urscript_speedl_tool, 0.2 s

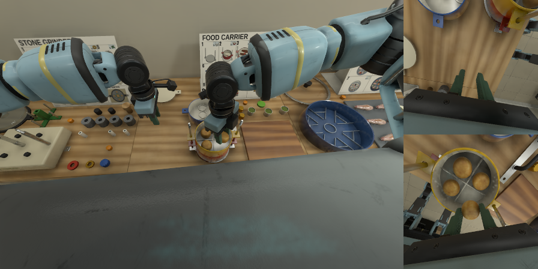R 74 413 230, 15 98 -12, 63 0 78, 38. L -172 412 307, 0 100 0, 5 0 -100, 27. Base. Head -6 60. Camera 559, 0 87 50, 100 0 0

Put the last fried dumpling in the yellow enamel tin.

speedl(in_tool([-0.001, -0.004, 0.007, 0.00, 0.00, 0.00]), a=5) # right
rq_move(169) # right
speedl(in_tool([0.000, 0.000, 0.000, 0.00, 0.00, 0.00]), a=5) # left
rq_move(192) # left
set_base([0.000, 0.000, 0.00])
set_head([0.00, 0.00])
